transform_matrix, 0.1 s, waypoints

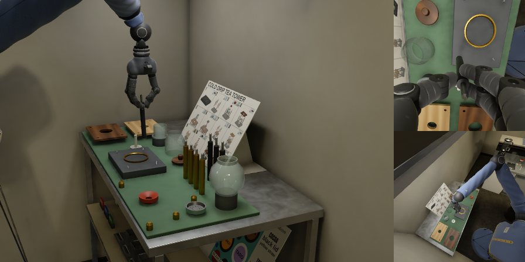R 694 24 228, 0 0 -100, -99 -16 0, 2, tips 0 -13 176, 15 9 178, -15 14 178. Base. Camera 482 -1605 643, 24 92 -31, 97 -25 1
matrix: 0.163 -0.987 0.002 0.694 -0.987 -0.163 -0.002 0.024 0.002 -0.001 -1.000 0.228; gripper: 0.002; thumb: 0.000 -0.013 0.176; index: 0.015 0.009 0.178; middle: -0.015 0.014 0.178
base: 0.000 0.000 0.000

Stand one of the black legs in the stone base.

matrix: 0.163 -0.987 -0.003 0.691 -0.987 -0.163 0.006 0.027 -0.006 0.002 -1.000 0.202; gripper: 0.000; thumb: 0.000 -0.001 0.171; index: 0.015 0.002 0.175; middle: -0.015 0.003 0.174
base: 0.000 0.001 0.001
